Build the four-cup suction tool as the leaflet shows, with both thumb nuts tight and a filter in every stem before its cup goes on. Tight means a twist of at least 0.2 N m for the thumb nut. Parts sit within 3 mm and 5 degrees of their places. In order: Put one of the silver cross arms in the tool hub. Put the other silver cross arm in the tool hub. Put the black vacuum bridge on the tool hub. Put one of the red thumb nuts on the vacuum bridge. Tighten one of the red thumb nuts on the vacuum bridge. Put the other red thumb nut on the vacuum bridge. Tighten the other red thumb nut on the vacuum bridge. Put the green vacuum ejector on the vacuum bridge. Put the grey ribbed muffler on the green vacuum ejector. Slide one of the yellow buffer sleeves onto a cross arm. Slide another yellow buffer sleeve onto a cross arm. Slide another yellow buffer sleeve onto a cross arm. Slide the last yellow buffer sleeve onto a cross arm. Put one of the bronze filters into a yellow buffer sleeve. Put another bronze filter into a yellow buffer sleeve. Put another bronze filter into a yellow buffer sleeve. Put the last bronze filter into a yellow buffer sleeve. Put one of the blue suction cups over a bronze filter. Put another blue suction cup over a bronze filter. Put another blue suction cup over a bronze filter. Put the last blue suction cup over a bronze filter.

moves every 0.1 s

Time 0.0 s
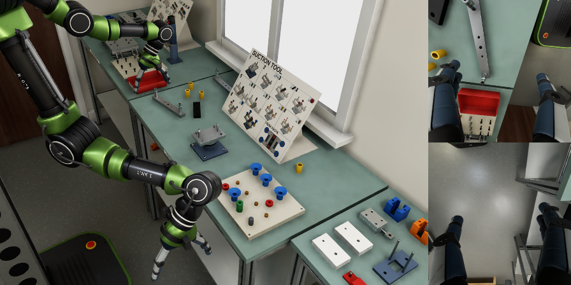C538 R478705395500600500583500555126t500425646i512574647m488574647e413641437 L434704612500600500417500445126t500575645i512426647m488426647e381618577

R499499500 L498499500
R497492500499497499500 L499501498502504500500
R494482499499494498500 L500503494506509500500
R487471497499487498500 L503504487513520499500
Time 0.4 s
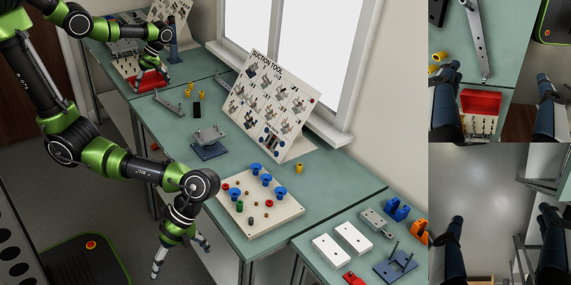C538 R477702395501600499581500558126t500425646i512574647m488574647e412641438 L434705611500600503414502449126t500575645i512426647m488426647e380619576

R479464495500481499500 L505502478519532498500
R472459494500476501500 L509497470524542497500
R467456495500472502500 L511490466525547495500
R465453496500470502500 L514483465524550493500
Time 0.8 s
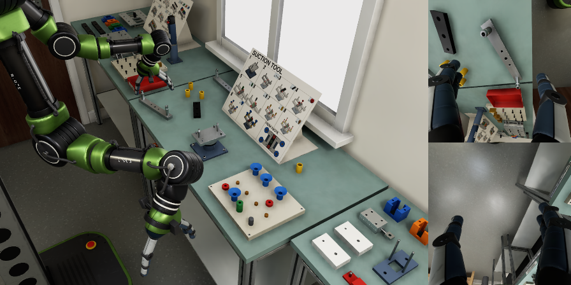C538 R469689393501600500564500577126t500425646i512574647m488574647e403644441 L438704603511596525401513493126t500575645i512426647m488426647e371631561

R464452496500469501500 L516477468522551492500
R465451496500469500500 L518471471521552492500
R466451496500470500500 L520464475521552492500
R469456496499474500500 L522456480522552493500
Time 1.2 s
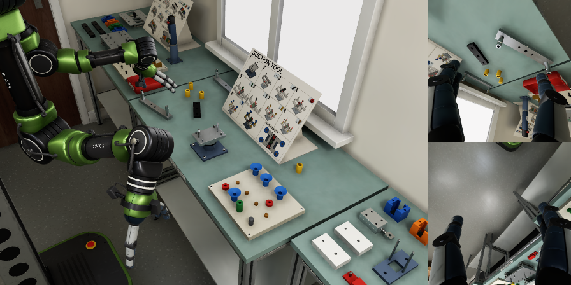C538 R459674392501600500534499594126t500425646i512574647m488574647e392645445 L444695594537587533415517551126t500575645i512426647m488426647e356640548

R474463496499480500500 L524450486523551494500
R481475496499487500500 L526444494525550496500
R489486497 L527441501528549497500
L529437506532547498500
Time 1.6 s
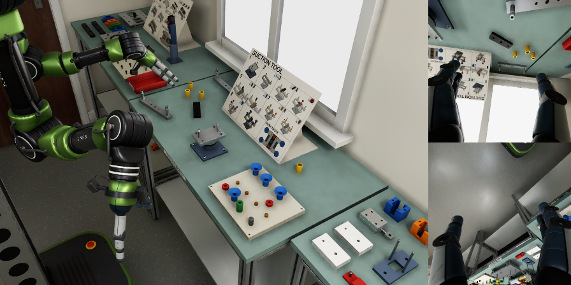C538 R453666391501600500520500598126t500425646i512574647m488574647e388645448 L453677591558577528456500590126t500575645i512426647m488426647e345643544

R498497500 L531435510535544499500
L529440512534537499500
L524449512528528499500
L516465509520518499500
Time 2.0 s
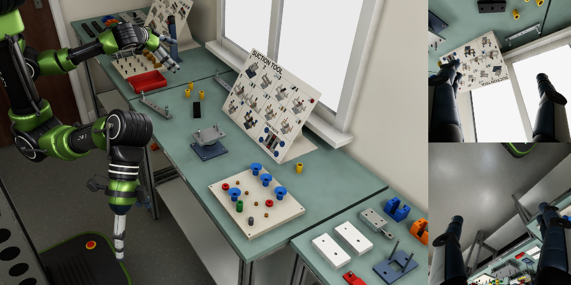C538 R453666391501600500520500598126t500425646i512574647m488574647e388645448 L462659595570567527494468594126t500575645i512426647m488426647e342644544

L508480505
hold
L500497501
hold
hold
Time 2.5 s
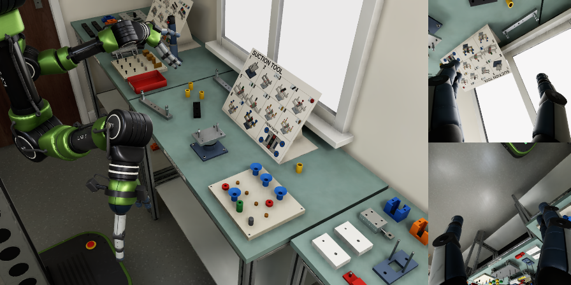C538 R453666391501600500520500598126t500425646i512574647m488574647e388645448 L464656595572564528499462592126t500575645i512426647m488426647e342644544

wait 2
R498499500 L498499501
R497499500
hold
L498499500
hold
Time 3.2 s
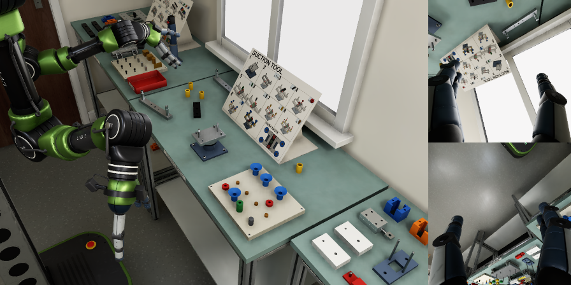C538 R453666391501600500520500598126t500425646i512574647m488574647e388645448 L464655596572564528498462592126t500575645i512426647m488426647e342644544

hold
hold
B505504500
B514511500
B525520500
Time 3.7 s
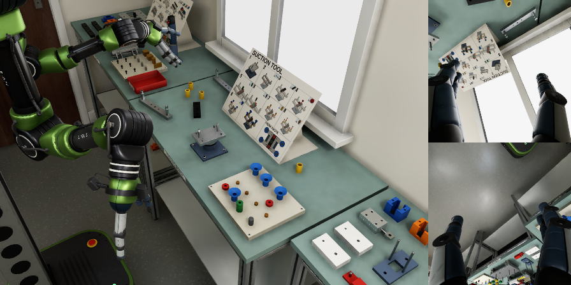C538 R454666394501600500520500598126t500425646i512574647m488574647e388645450 L465655598572564528498461592126t500575645i512426647m488426647e343644547

B534526500
B541532500
B547537501
B552541501
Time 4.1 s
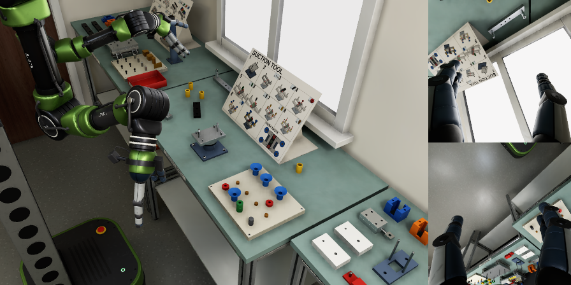C538 R461666417501600500520500598126t500425646i512574647m488574647e395645470 L472656621572564528498462592126t500575645i512426647m488426647e349644566

B554542500
B554542500
B552541500
B549538501
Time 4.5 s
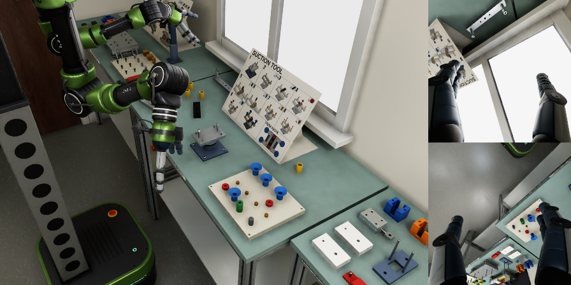C538 R470666443501600499520500598126t500425646i512574647m488574647e404645496 L481656648572564528498462592126t500575645i512426647m488426647e358644593

B543534500
B537529501
B528523500
R498500497501500500500 B519515500
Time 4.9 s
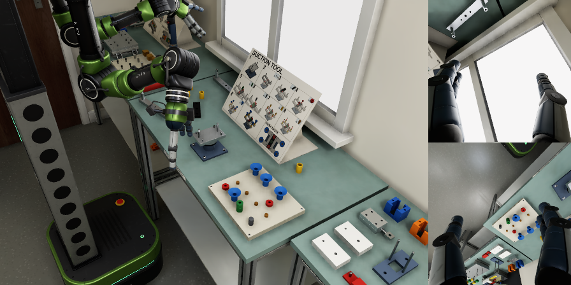C538 R476665461501600499520501598126t500425646i512574647m488574647e410645516 L487656666572564528498462593126t500575645i512426647m488426647e364644612

B509507500
hold
hold
hold
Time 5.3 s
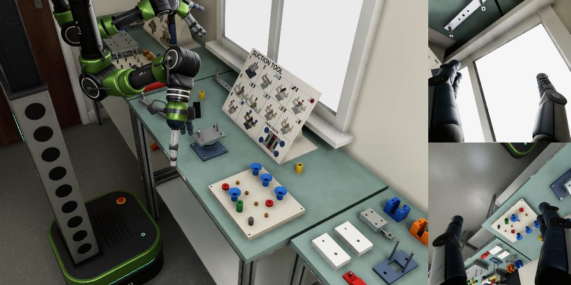C538 R476666461501600500520500598126t500425646i512574647m488574647e411645518 L487655666572564528498462592126t500575645i512426647m488426647e365644615

hold
hold
hold
hold
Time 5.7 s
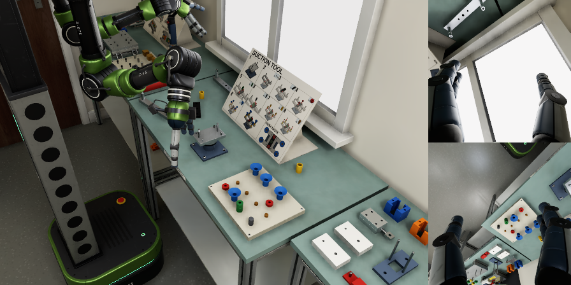C538 R477666462500600500520500598126t500425646i512574647m488574647e411645518 L487656667571564528498462592126t500575645i512426647m488426647e365644615

hold
hold
hold
hold
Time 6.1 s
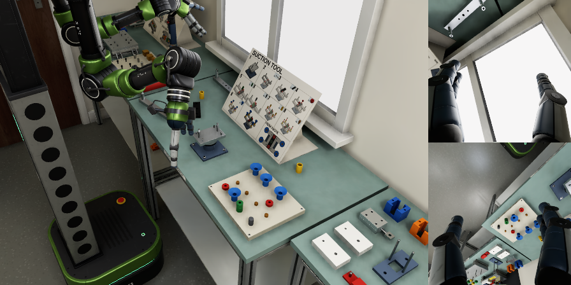C538 R476666462501600500520500598126t500425646i512574647m488574647e411645518 L487655666572564528498462592126t500575645i512426647m488426647e365644615

hold
hold
R498501500 L498502500
R498506500e500507500 L498506500e500507500
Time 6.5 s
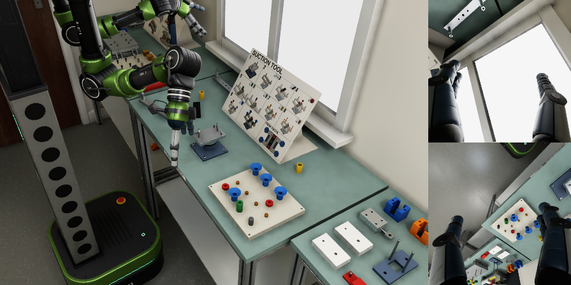C538 R476666462500600500520500598126t500425646i512574647m488574647e411645518 L487656666571564528498462592126t500575645i512426647m488426647e365644615

R498513500e500514500 L498513499e500514500
R498520500e501522500 L499520500e501522500
R499526500e500526500 L499526500e501526500
R499532500e498528501 L499532501e500528500
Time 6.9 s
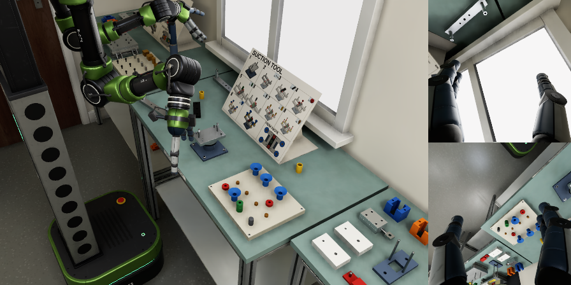C538 R476673462500600500520500598126t500425646i512574647m488574647e411651518 L487663666571564528498462592126t500575645i512426647m488426647e365649615

R499534500e498528501 L499533500e499529500
R499532500e499528501 L498532500e499529500
R498529500e500528500 L498529500e500528500
R498526500e500528500 L498527500e500528500
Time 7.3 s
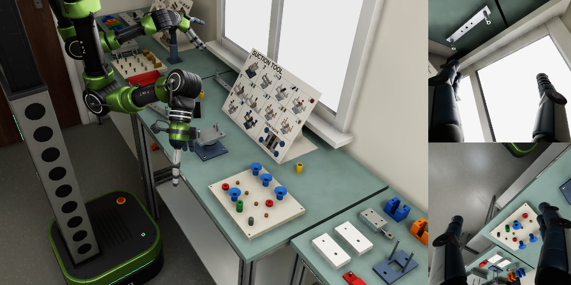C538 R476683462500600500520500598126t500425646i512574647m488574647e410660518 L487673666571564528498462592126t500575645i512426647m488426647e365658615

R499527500e500528500 L499527500e501528500
R499527500e500528500 L499527500e501528500
R499527500e501528500 L499527500e501528500
R499527500e500528500 L499527500e500528500
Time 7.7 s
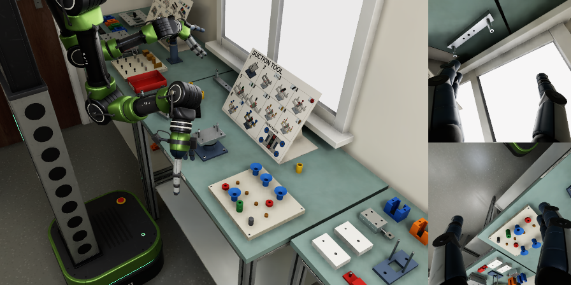C538 R476692462500600500520500598126t500425646i512574647m488574647e410669518 L487682666571564528498462592126t500575645i512426647m488426647e365667615

R499527500e500528500 L498527500e500528500
R499528500e500528500 L498527500e500528500
R499527500e500528500 L498527500e500528500
R498526500e500528500 L499526500e501528500
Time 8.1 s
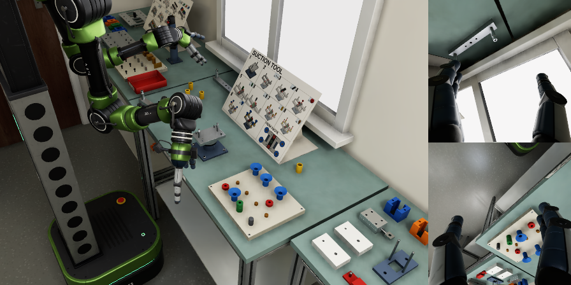C538 R476701462500600500520500598126t500425646i512574647m488574647e410678518 L487691666572564528498462592126t500575645i512426647m488426647e365676615

R498526500e500528500 L499526500e501528500
R499526500e500528500 L499526500e501528500
R499527500e500528500 L499527500e501528500
R499525500e501528499 L499525500e501528500
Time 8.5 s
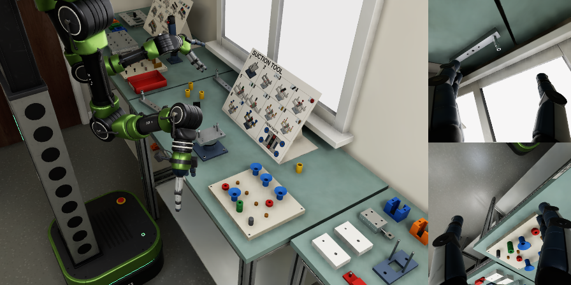C538 R476710462501600500520500598126t500425646i512574647m488574647e410686518 L487699666571564528498462592126t500575645i512426647m488426647e365685615

R499522500e502528499 L499522500e502528501
R499515500e503523499 L499516500e502522501
R499509500
hold
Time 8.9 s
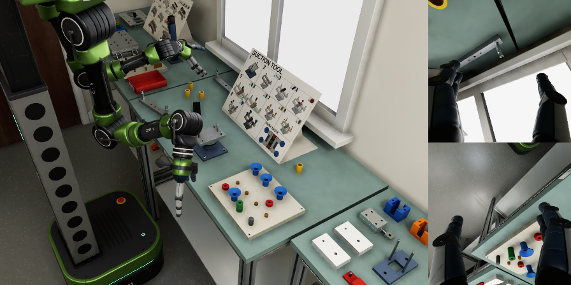C538 R476714462501600500520500598126t500425646i512574647m488574647e411694518 L487704666571564528498462592126t500575645i512426647m488426647e365692615

hold
hold
L506501497502504506500t500496500i500504500m500504500
L514501494503508513500t500488500i500512500m500512500
L522501492505512519500t500488500i500512500m500512500
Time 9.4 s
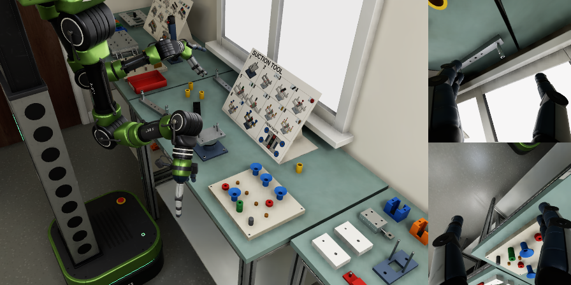C538 R476715462501600500520500598126t500425646i512574647m488574647e411694518 L489705665569567527503460592122t500571646i512431647m488431647e367692615

L525501490505515524500t500489500i500511500m500511500
L525501490505518526500t500489500i500511500m500511500
L524501491504520527500t500489500i500511500m500511500
L523501492503522527500t500489500i500511500m500511500
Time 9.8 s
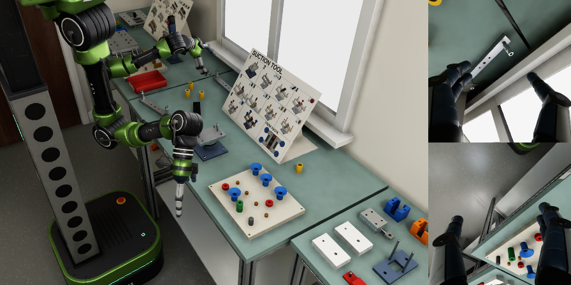C538 R476715462500600500520500598126t500425646i512574647m488574647e411694518 L496706662553582521530459586093t500556646i512446647m488446647e380689618

L524500492502523527500t500489500i500511500m500511500
L525500492500525528500t500489500i500511500m500511500
L526500491499527528500t500489500i500511500m500511500
L528502490497529528500t500497500i500502500m500502500
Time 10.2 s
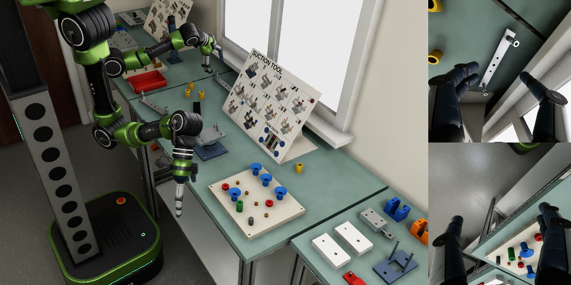C538 R476715462500600500520500598126t500425646i512574647m488574647e411694518 L504707659530595511562472573068t500543646i512458647m488458647e395681621

L530503489495529527500t500486498i500511499m500511499
L528503489494525523500t500499500i500501500m500501500
L524502491495520518500t500487498i500511499m500511499
L515501494496512510500t500502500i500500501m500500501
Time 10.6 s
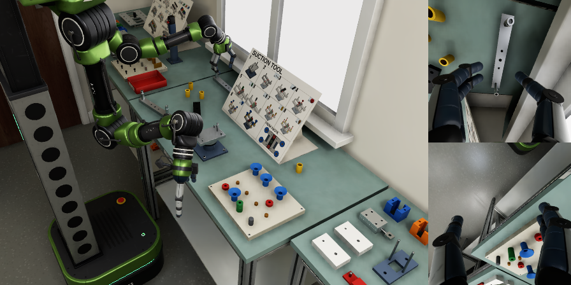C538 R476715462500600500520500598126t500425646i512574647m488574647e411694518 L513708655504600502585495553054t500535645i512464647m488464647e412668625

L506500496498506505500i500499500m500499500
Li500497500m500497500
hold
L499499500
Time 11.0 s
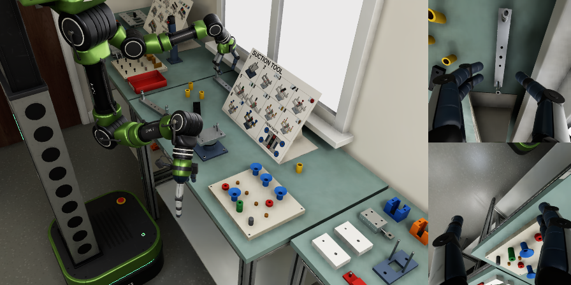C538 R476715462501600500520500598126t500425646i512574647m488574647e411694518 L515708654500600500588500548055t500537645i512464647m488464647e416664626

hold
R499499501
hold
hold
hold
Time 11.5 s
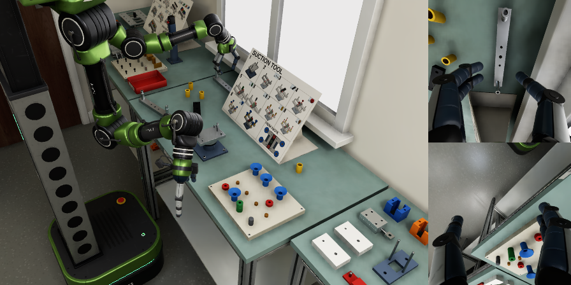C538 R476715462500600500520500598126t500425646i512574647m488574647e411694518 L515708654500600500588500548056t500537645i512464647m488464647e416664626

hold
L498505502t500499500i500501500m500501500
L497511503t500491499i500507499m500507499
L497516504t500497500i500503500m500503500
L497518504500499499500t500492499i500507499m500507499
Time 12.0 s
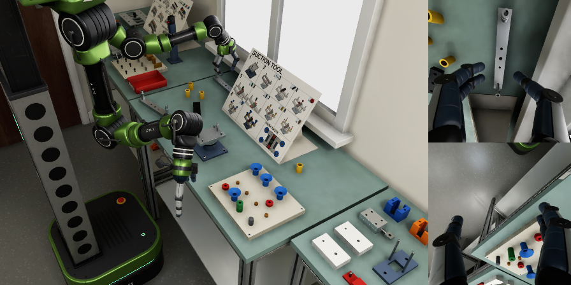C538 R476715462500600500520500598126t500425646i512574647m488574647e411694518 L515711655500600500588500548047t500532645i512468646m488468646e415664626

L499522504t500483495i500515497m500515497
L499528503t500496500i500503500m500503500
L499534502t500505502i500497501m500497501
L498538501
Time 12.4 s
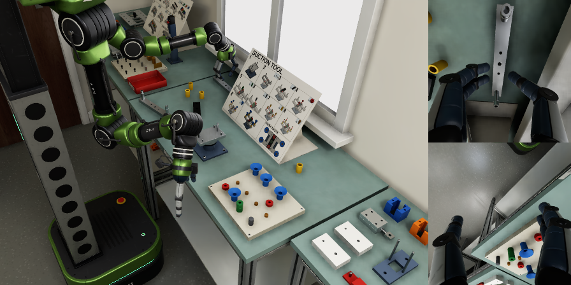C538 R476715462500600500520500598126t500425646i512574647m488574647e411694518 L515719656500600500587500549035t500525644i512474646m488474646e415665627

L497536500
L497531499
L498520499
hold
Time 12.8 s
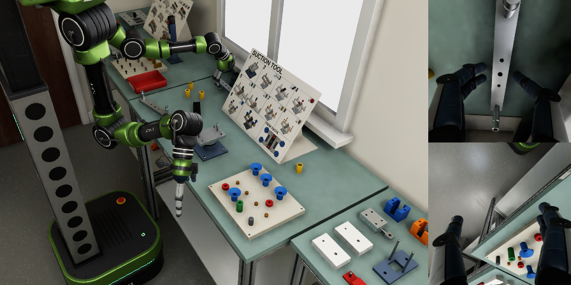C538 R476715462500600500520500598126t500425646i512574647m488574647e411694518 L514730655500600500587500549045t500531646i512470646m488470646e415665627

L499503500
hold
hold
hold
Lt500495500i500505500m500505500
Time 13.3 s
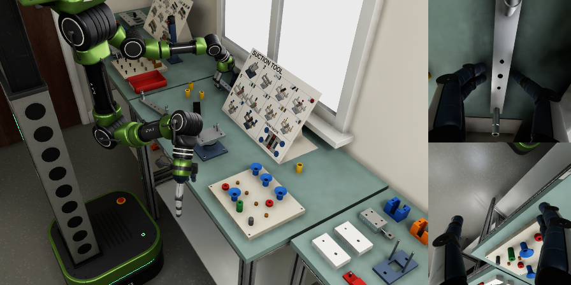C538 R476715462500600500520500598126t500425646i512574647m488574647e411694518 L514731655500600500587500549045t500531646i512470646m488470646e415665627

hold
Lt500495500
Lt500495500i500505500m500505500
Lt500495500i500505500m500505500
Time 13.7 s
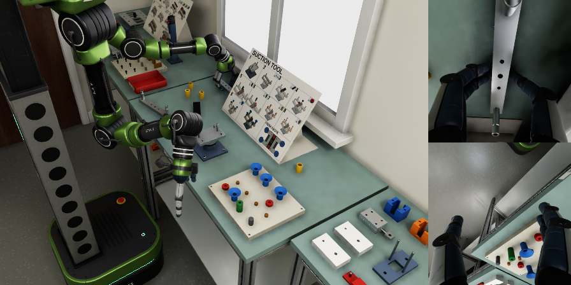C538 R476715462500600500520500598126t500425646i512574647m488574647e411694518 L514731655500600500587500549032t500525646i512476646m488476646e415665627

Lt500495500
Lt500495500i500505500m500505500
Lt500500499i500504500m500504500
Li500505500m500505500
Lt500491497i500505498m500505498
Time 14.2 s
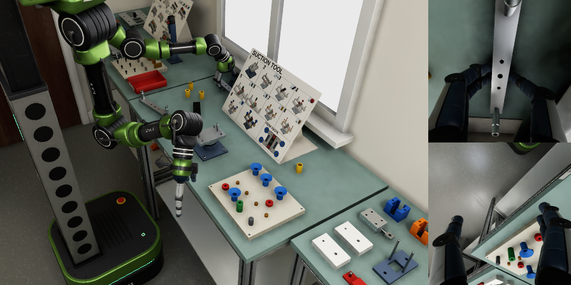C538 R476715462500600500520500598126t500425646i512574647m488574647e411694518 L514731655500600500587500549026t500523645i512481647m488481647e415665627

Lt500482494i500510496m500510496
Lt500475490i500514494m500514494
Lt500478491
Li500515494m500515494
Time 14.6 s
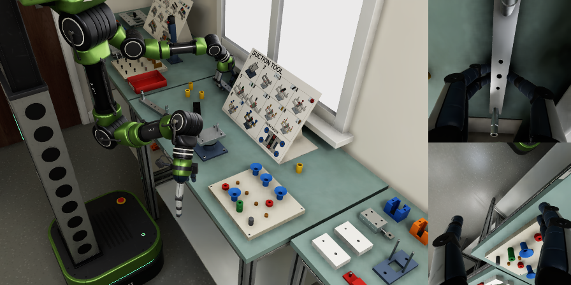C538 R476715462500600500520500598126t500425646i512574647m488574647e411694518 L514731655500600500587500549022t500519644i512480646m488480646e415665627

Lt500480492i500516494m500516494
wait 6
L499483500
L499468500
L500448500
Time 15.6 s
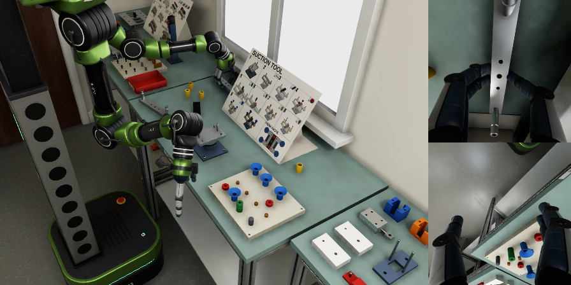C538 R476715462500600500520500598126t500425646i512574647m488574647e411694518 L514726655500600500587500549022t500520645i512480646m488480646e415665627

L499436498
L498428498
L497426498
L496424499
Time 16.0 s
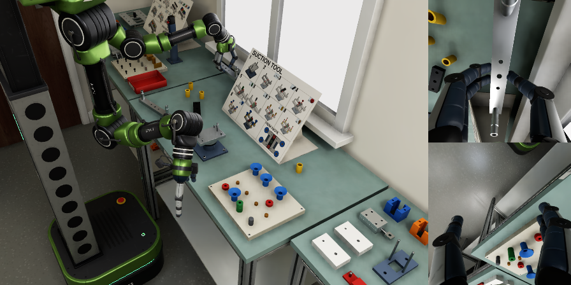C538 R476715462500600500520500598126t500425646i512574647m488574647e411694518 L514705655501600500587499549022t500519645i512480646m488480646e415665626

L496424499
L496426492
L496431481
L495447462
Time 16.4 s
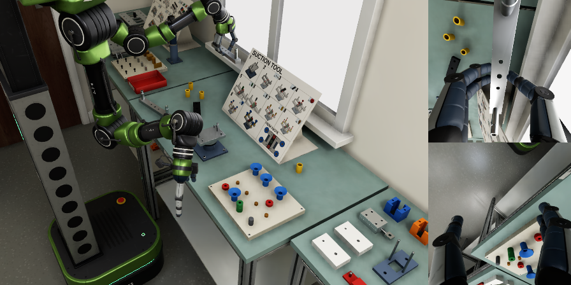C538 R476715462500600500520500598126t500425646i512574647m488574647e411694518 L513682652501600500587499549022t500519645i512480646m488480646e419661626

L495466445
L494486434
L494500430
L493508429
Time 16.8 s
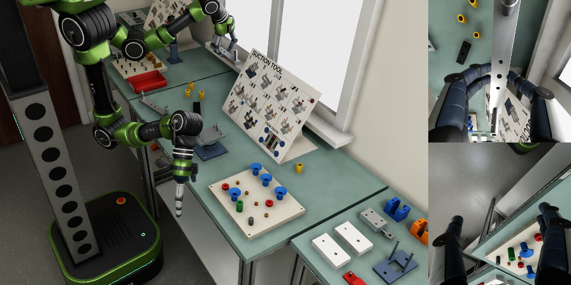C538 R476715462500600500520500598126t500425646i512574647m488574647e411694518 L512678632501600500587499549022t500519645i512480646m488480646e420661618

L493511429
L492512428
L492511427
L492512426
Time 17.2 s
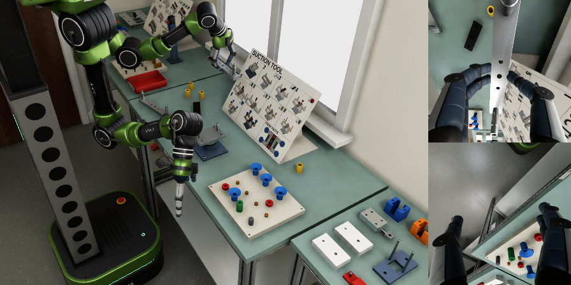C538 R476715462500600500520500598126t500425646i512574647m488574647e411694518 L509682609500600500587499549022t500519645i512480646m488480646e417665607

L493511426499500500500
L493511427t500481493
L493511427
L494511427
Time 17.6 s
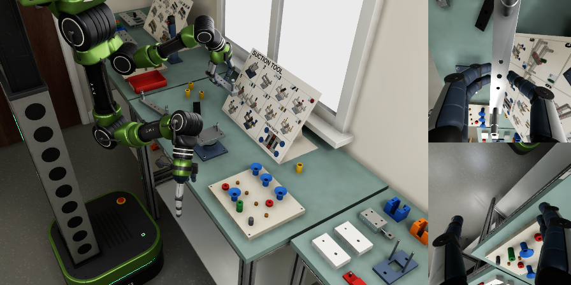C538 R476715462500600500520500598126t500425646i512574647m488574647e411694518 L507686585500600500587500549022t500520645i512480646m488480646e415666596

L495511425
L495512426
L494513428
L493515431
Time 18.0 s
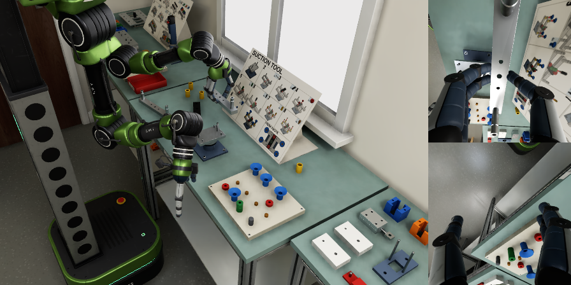C538 R476715462500600500520500598126t500425646i512574647m488574647e411694518 L505691562500600500587500549022t500520645i512480646m488480646e414663585

L493517437
L494522452
L495526471
L497520487
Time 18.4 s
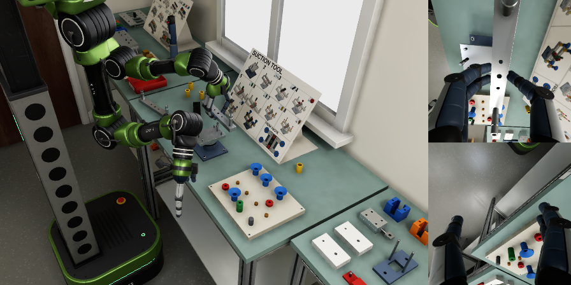C538 R476715462500600500520500598126t500425646i512574647m488574647e411694518 L504698547500600500587500549022t500520645i512480646m488480646e413660578

L498512495
hold
hold
L498498500
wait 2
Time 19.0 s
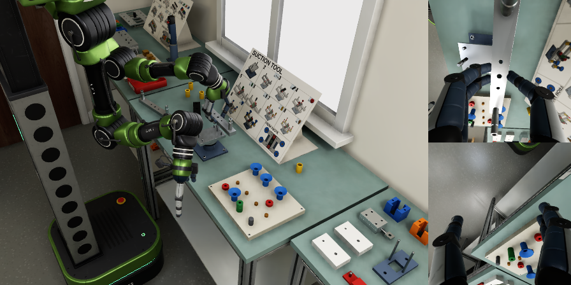C538 R476715462500600500520500598126t500425646i512574647m488574647e411694518 L503700546500600499587500549022t500520645i512480646m488480646e412661577

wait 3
L498499501
L498502501
L498504501500500501500
L498505501
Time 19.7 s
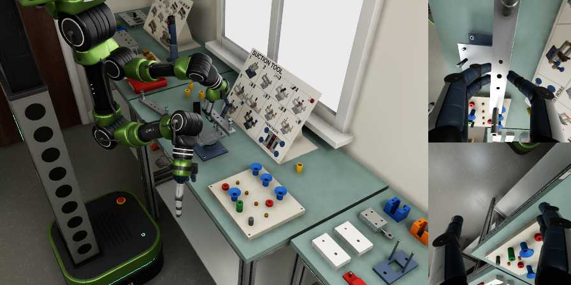C538 R476715462500600500520500598126t500425646i512574647m488574647e411694518 L503701546500600499587500549022t500520645i512480646m488480646e412661577

L498505500
L498506500
L498506499
L499506499
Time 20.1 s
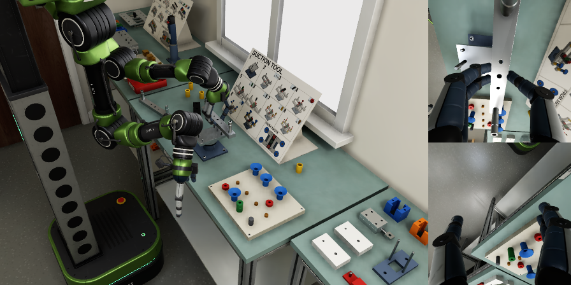C538 R476715462500600500520500598126t500425646i512574647m488574647e411694518 L503704546499600499587501549022t500520645i512480646m488480646e412661577

L499506499
L499506500
L499505501
L498505502
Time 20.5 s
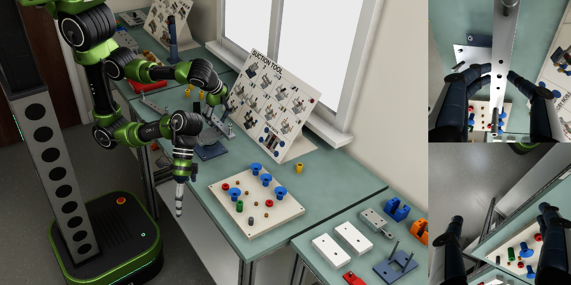C538 R476715462500600500520500598126t500425646i512574647m488574647e411694518 L503706546499600500587501549022t500520645i512480646m488480646e412661577

L498506502
L498506502
L497506502
L497506502
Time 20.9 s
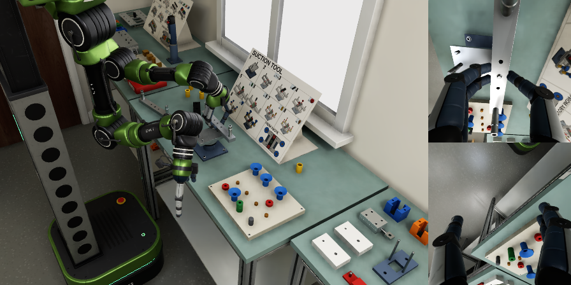C538 R476715462500600500520500598126t500425646i512574647m488574647e411694518 L503708547499600499587501549022t500520645i512480646m488480646e412662578

L497506502
L497507502
L497507501
L497508501
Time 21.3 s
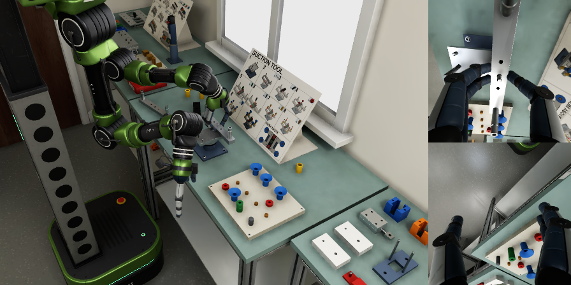C538 R476715462500600500520500598126t500425646i512574647m488574647e411694518 L503710547500600499587501549022t500520645i512480646m488480646e411662578

L497507501
L497506501
hold
hold
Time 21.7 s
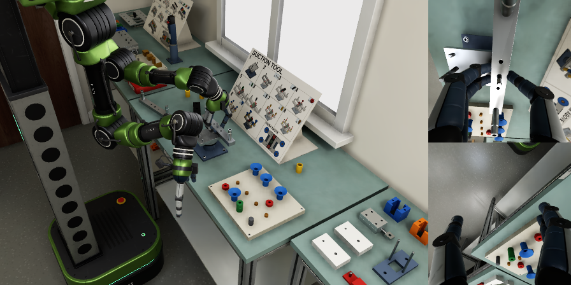C538 R476715462500600500520500598126t500425646i512574647m488574647e411694518 L503713547500600499587501549022t500520645i512480646m488480646e411662578

hold
L497498501
L497496501
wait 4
R498499500
hold
hold
L498497501
L499496501501500501500
